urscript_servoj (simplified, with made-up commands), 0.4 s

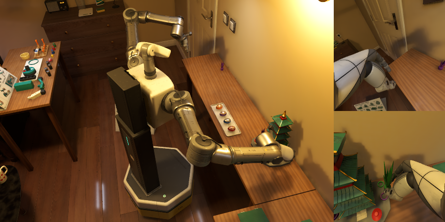R joints 97 138 -120 100 -81 31 -133, 377 -690 891, 39 32 -86, 50 -86 -9, 6, tips 16 36 133, 18 66 135, 7 49 67, -11 46 60. L joints 118 85 -106 118 -105 78 -67, 565 319 1002, 20 -16 -97, -62 -79 0, 18, tips 15 -27 134, 17 -75 135, 7 -47 80, -11 -43 71. Torso joints 583. Base. Camera -511 -1066 1995, 38 63 -68, 81 -58 -8
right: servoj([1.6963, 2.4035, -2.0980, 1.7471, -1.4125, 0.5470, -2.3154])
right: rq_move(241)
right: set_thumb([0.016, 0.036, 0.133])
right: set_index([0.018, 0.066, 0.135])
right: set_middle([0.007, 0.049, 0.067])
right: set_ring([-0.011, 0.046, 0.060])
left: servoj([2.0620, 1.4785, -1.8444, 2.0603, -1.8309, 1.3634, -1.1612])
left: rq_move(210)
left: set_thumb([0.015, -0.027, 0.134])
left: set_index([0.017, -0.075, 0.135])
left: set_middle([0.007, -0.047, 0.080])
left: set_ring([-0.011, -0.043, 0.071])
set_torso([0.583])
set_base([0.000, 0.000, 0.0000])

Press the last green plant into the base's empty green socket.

right: servoj([1.6516, 2.2504, -2.1949, 1.6928, -1.6551, 0.3263, -1.9944])
right: rq_move(255)
right: set_thumb([0.023, 0.073, 0.115])
right: set_index([0.024, 0.030, 0.116])
right: set_middle([0.007, 0.048, 0.068])
left: servoj([2.0628, 1.4803, -1.8442, 2.0619, -1.8307, 1.3638, -1.1615])
left: set_thumb([0.015, -0.026, 0.134])
left: set_index([0.016, -0.075, 0.135])
left: set_middle([0.006, -0.047, 0.081])
set_base([0.000, 0.000, -0.0004])
